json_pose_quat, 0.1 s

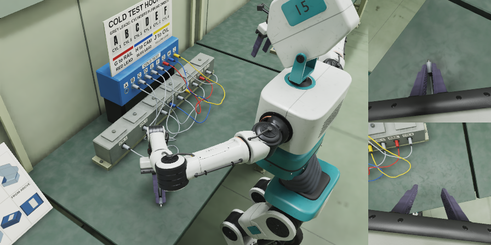R 401 -348 261, 25 -6 -97, -23 -97 0, 64. L 310 442 16, -33 31 -89, 68 74 0, 13. Base. Camera -230 967 1103, 47 -57 -68, -76 -65 1
{"right": {"position": [0.401, -0.348, 0.261], "rotation": [0.015, 0.985, -0.116, 0.127], "gripper": 0.064}, "left": {"position": [0.310, 0.442, 0.016], "rotation": [0.217, -0.352, -0.907, -0.084], "gripper": 0.013}, "base": [0.000, 0.000, 0.000]}

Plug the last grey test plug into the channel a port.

{"right": {"rotation": [0.016, 0.985, -0.116, 0.126], "gripper": 0.065}, "left": {"position": [0.312, 0.440, 0.034], "rotation": [0.215, -0.364, -0.902, -0.087], "gripper": 0.000}}
